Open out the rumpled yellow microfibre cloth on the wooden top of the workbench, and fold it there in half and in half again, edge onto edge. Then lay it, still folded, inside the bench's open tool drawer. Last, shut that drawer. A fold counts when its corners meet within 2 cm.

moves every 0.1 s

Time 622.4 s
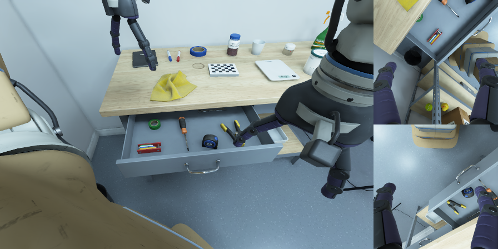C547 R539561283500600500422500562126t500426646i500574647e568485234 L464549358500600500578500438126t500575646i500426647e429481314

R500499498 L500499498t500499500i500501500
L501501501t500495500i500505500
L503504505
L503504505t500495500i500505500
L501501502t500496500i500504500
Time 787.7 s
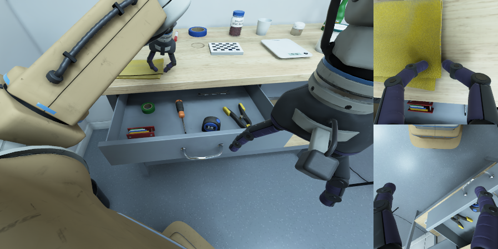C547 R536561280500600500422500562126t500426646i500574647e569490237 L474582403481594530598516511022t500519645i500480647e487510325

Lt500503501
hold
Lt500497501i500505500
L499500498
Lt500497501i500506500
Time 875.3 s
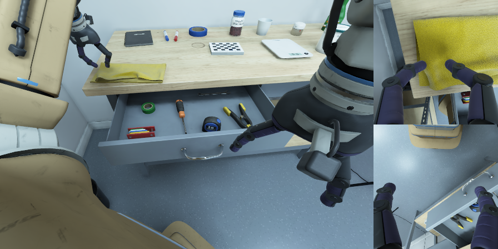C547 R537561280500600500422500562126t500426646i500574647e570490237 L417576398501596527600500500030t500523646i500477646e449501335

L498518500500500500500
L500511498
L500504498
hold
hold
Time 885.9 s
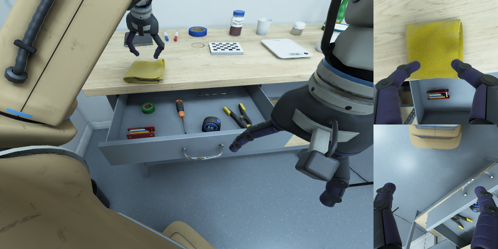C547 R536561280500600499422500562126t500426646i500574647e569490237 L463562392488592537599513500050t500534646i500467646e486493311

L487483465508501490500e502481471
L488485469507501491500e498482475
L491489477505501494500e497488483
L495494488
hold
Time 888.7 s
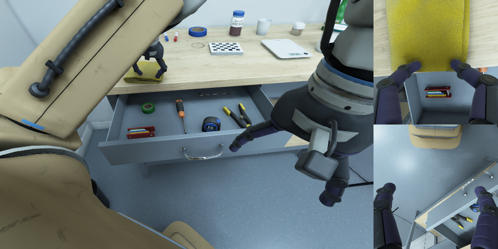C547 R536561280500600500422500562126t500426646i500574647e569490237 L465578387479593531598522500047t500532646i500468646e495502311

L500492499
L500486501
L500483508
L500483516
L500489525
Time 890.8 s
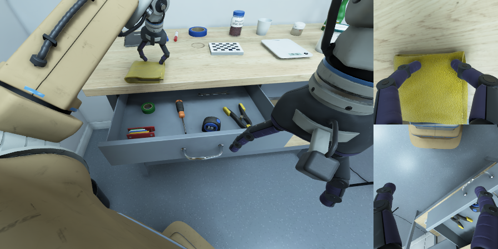C547 R536561280500600500422500562126t500426646i500574647e570490237 L465578414479593531598522500048t500533646i500468646e474510333

L500487497
L499482494500500499500
L499481490500500496500
L498485482500500493500
L497490475500500490500e503478484
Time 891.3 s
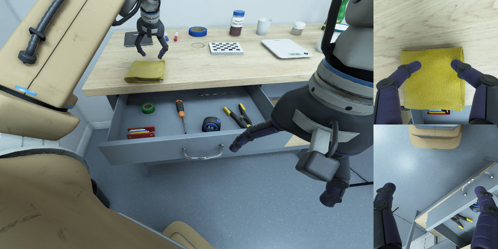C547 R536561280500600500422500562126t500426646i500574647e570490237 L465570410485594531599516500048t500533646i500468646e474503329

L498492474500500489500
L498493477500500490500
L498495483499500493500
L499496488499500495500
L499497492
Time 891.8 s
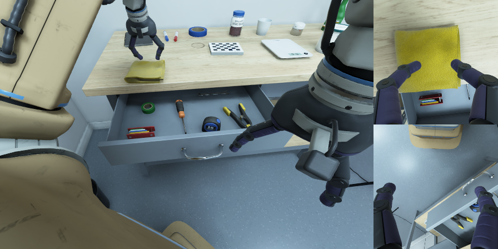C547 R537561280500600500422500562126t500426646i500574647e569490237 L464568401499595531600501500048t500533646i500468646e474494322

hold
L500498498500500500500
hold
L500500499
L501510498497498500500
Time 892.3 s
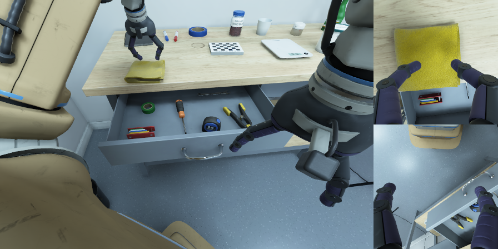C547 R536561280500600500422500562126t500426646i500574647e570490237 L464568400500595531600500500048t500533646i500468646e474494322

L501521497494497500500
L501524498495498500500
L501521498497498500500
L500514498
L500508498
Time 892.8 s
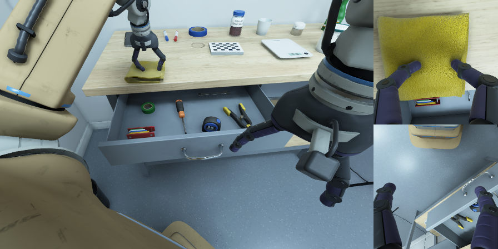C547 R537561280500600500422500562126t500426646i500574647e570490237 L464580399499597524600500504048t500533646i500468646e474500327

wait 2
L500500498
hold
Lt500495500i500504500
hold
Li500504500
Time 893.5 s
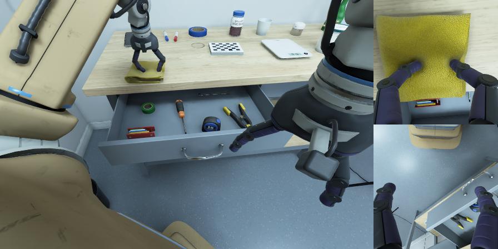C547 R536561280500600500422500562126t500426646i500574647e569490237 L464580400499597524600500504043t500530646i500470646e474500327

Lt500495500i500504500
Li500504500
Lt500495500i500504500
Lt500495500i500504500
Lt500495500i500504500
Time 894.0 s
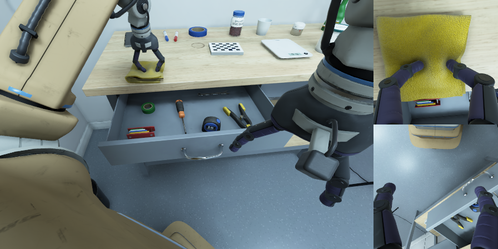C547 R536561280500600500422500562126t500426646i500574647e569490237 L464580400499597524600500504035t500524646i500473646e474501327

Lt500495500i500504500
Lt500495500i500499500
Lt500495500
Lt500495500
L500500498t500495500
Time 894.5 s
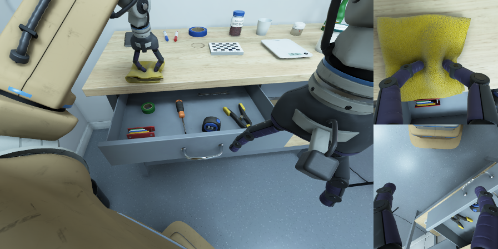C547 R536561280500600500422500562126t500426646i500574647e569490237 L464580400499597524600500504029t500518646i500473646e474501327

Lt500495500
Lt500494500
Lt500494500
Lt500494499
Lt500494499
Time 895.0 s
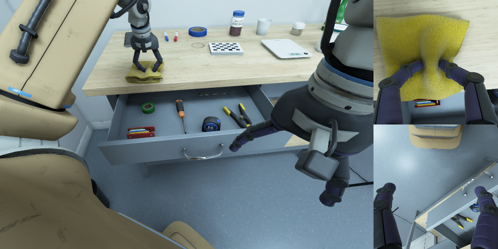C547 R536561280500600500422500562126t500426646i500574647e569490237 L464580400499597524600500504023t500512647i500472646e474501327

Lt500494499
Lt500494500
Lt500496498i500506499
Lt500486493i500522494
L499499498t500478486i500536485
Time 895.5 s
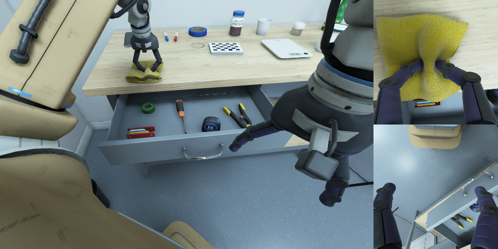C547 R536561280500600500422500562126t500426646i500574647e569490237 L464580400499597524600500504015t500506645i500474646e474501327

L500499498t500476485i500538482
Li500536483
Lt500478487
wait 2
L499493498
L498487498
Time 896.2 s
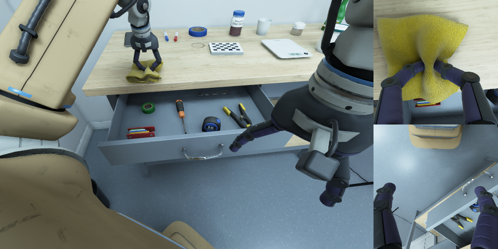C547 R536561280500600500422500562126t500426646i500574647e570490237 L464579399499597524600500504009t500503644i500477645e474500327

L498484498
L498484498
L498485498
L498487499
L498492499
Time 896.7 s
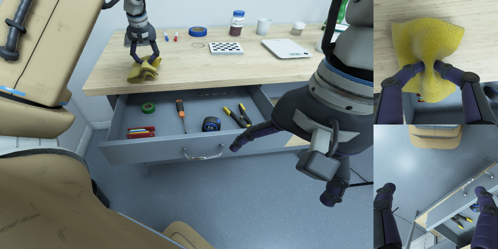C547 R537561280500600500422500562126t500426646i500574647e570490237 L463572399499597524600500504009t500503644i500477645e472497326

hold
L500498498
hold
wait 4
R500497498 L500496498
R500493498e498494500 L500492498e500499503
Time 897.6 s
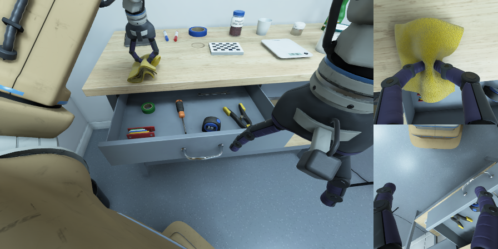C547 R537560280500600500422500562126t500426646i500574647e569490237 L463571399499597524600500504009t500503644i500477645e471497326

R500486498e498487500 L500485498e501495505
R500480498e498482500 L501479498e501489505
R500476498e496479499 L500475498e499486504
R500473498e495478498 L500472498e496485504
R500475498e496479499 L500475498e497485504
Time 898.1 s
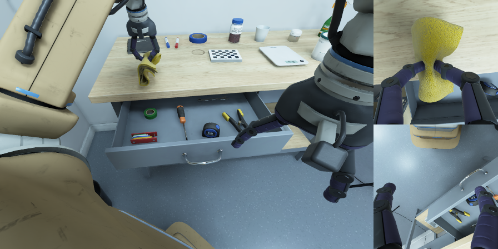C547 R537559281500600500422500562126t500426646i500574647e569490237 L464570400499597524600500504009t500503644i500477645e473500328

R500477498e497480500 L500477498e497484504
R500478499e497480500 L500477499e497484504
R500479498e498480500 L500478498e497484504
R500479498e498480501 L500478498e498484503
R501478498e498480501 L500478498e498485503
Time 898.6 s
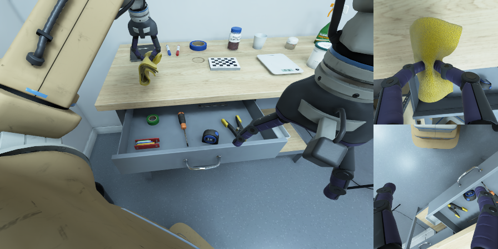C547 R538559282500600500422500562126t500426646i500574647e569490237 L465570401499597524600500504009t500503644i500477645e473502329

R501477498e497479500 L500477498e497484503
R500479498e498480500 L500477498e497484503
R500480498e498481501 L500479497e498485504
R500479498e498481501 L500479498e498486504
R500482498e499482502 L500481498e499487504
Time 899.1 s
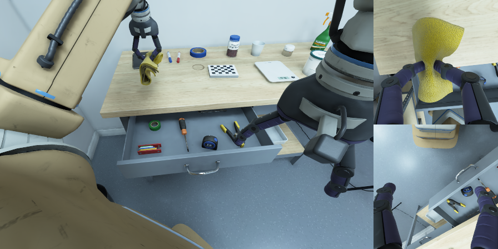C547 R539559283500600500422500562126t500426646i500574647e569490238 L465570402499597524600500504009t500503644i500477645e474504331

R500488498e501487503 L500487498e501492505
Le500499504
R501498498
hold
hold
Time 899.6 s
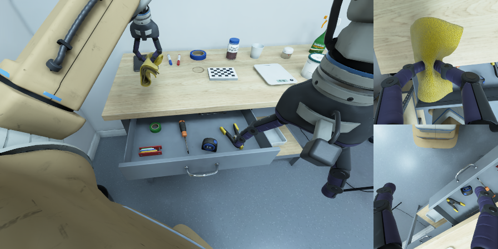C547 R539561283500600500422500562126t500426646i500574647e570490238 L465572402499597524600500504009t500503644i500477645e474506332

hold
hold
hold
hold
hold
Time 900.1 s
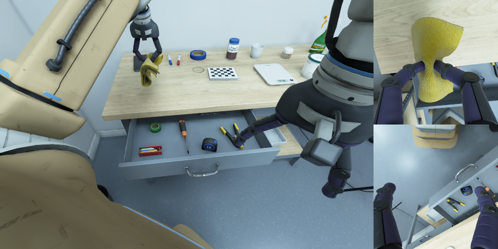C547 R539561283500600500422500562126t500426646i500574647e570490238 L465572403499597524600500504009t500503644i500477645e474506332

hold
hold
hold
hold
hold
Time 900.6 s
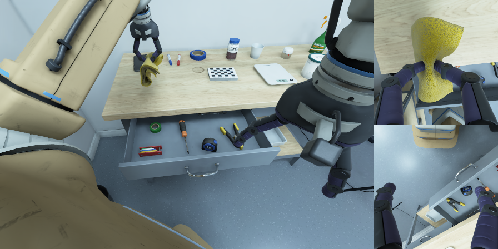C547 R539561283500600500422500562126t500426646i500574647e570490238 L465572402499597524600500504009t500503644i500477645e474506332

hold
hold
L500498497
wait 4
L500498498e497496500
Le495489496
Le493486494
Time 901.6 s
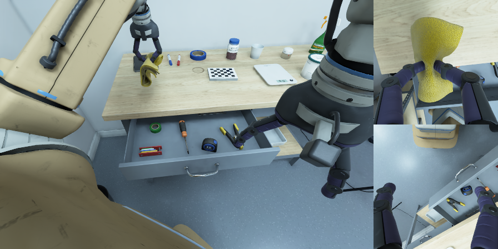C547 R539561283500600500422500562126t500426646i500574647e570490238 L465572403499597524600500504009t500503644i500477645e474503331

Le492486494
Le492487495
L503501490e500489492
R500499498 L507506479499501500500
L511511468497501500500
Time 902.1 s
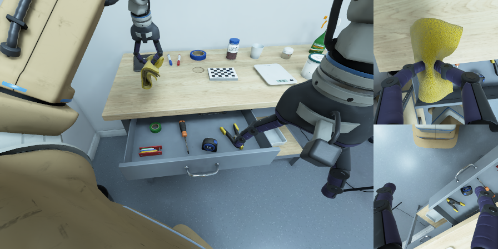C547 R539561283500600499422500562126t500426646i500574647e570490238 L467574399500597523600500503009t500504644i500478645e474496325

L515514459496501500500
L516516456496501500500
L517518453495501500500
L516523455495501500500e524505481
L515530458495502500500e520507486
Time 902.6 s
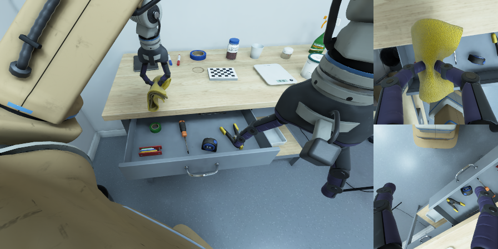C547 R539561283500600499422500562126t500426646i500574647e570490239 L474583378500599517600499501009t500504644i500478645e490496313

L514535465494502501500e516511494
L513541470494502501500t500478486e515518501
L510543476496502500500
L508544480e511523507
L507543485500501500500e510524507
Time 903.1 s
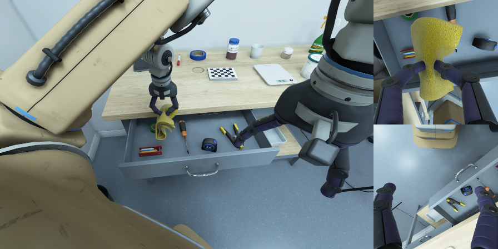C547 R539561283500600500422500562126t500426646i500574647e570490239 L481608361500600508600500498009t500504644i500478645e498506312

L505542489503501500500e508525508
L503542492505500500500e508527507
L502542494506500500500
L503540495506501499500e508529505
L505534496505500499500e505526505
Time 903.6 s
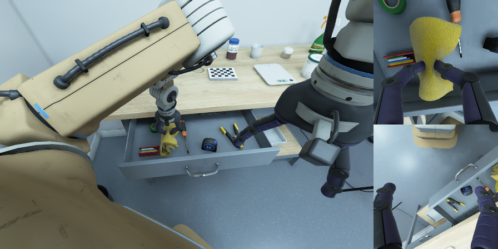C547 R539561283500600500422500562126t500426646i500574647e570490239 L483632357500599515600500497009t500504644i500478645e503521316

L507527497e505522502
L510521497e504520501
L513514497501500499500e501511502
L515509498501500498500e501505500
L514507498501501498500e501506500
